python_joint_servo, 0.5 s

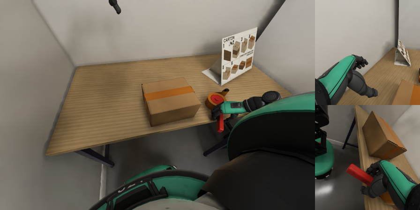R joints -35 30 50 110 84 -86 -74, 237 -470 825, 0 -1 -100, 67 74 0, 36, tips 15 20 124, 21 71 126, 4 71 125, -13 71 122, -27 73 109. L joints 100 13 -63 65 93 -60 17, 587 -116 1252, -6 -50 -86, -75 60 -29, 85, tips 15 3 124, 21 -97 125, 4 -97 125, -12 -97 122, -27 -96 106. Torso joints 277. Base. Camera 110 -31 1323, 54 -26 -80, -39 -92 3
right.servo_j([-0.611, 0.527, 0.877, 1.924, 1.459, -1.503, -1.286])
right.gripper.move(0.036)
right.move_thumb(0.015, 0.020, 0.124)
right.move_index(0.021, 0.071, 0.126)
right.move_middle(0.004, 0.071, 0.125)
right.move_ring(-0.013, 0.071, 0.122)
right.move_little(-0.027, 0.073, 0.109)
left.servo_j([1.747, 0.228, -1.095, 1.133, 1.623, -1.041, 0.296])
left.gripper.move(0.085)
left.move_thumb(0.015, 0.003, 0.124)
left.move_index(0.021, -0.097, 0.125)
left.move_middle(0.004, -0.097, 0.125)
left.move_ring(-0.012, -0.097, 0.122)
left.move_little(-0.027, -0.096, 0.106)
torso.move(0.277)
base.move(0.000, 0.000, 0.000)

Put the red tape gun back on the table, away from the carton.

right.gripper.move(0.018)
right.move_thumb(0.015, 0.028, 0.124)
right.move_index(0.021, 0.060, 0.126)
right.move_middle(0.004, 0.061, 0.125)
right.move_ring(-0.013, 0.061, 0.122)
right.move_little(-0.027, 0.063, 0.109)
left.move_little(-0.028, -0.098, 0.106)
